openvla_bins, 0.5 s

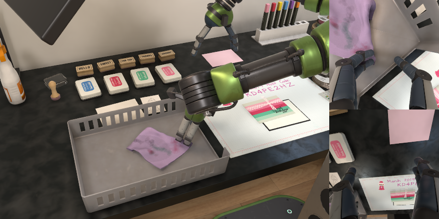R 166 -202 1072, -2 77 64, 95 -19 26, 126, tips 0 -75 146, 12 74 147, -12 74 147. L 66 57 870, -16 61 77, 44 -66 61, 45, tips 0 32 146, 12 -30 147, -12 -30 146. Camera 623, 0 -77 -63

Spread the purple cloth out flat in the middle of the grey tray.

128 128 128 128 128 128 255 128 128 128 128 128 128 128 128 128 149 130 126 128 128 128 91 128 128 128 128 128 128 128 128 128
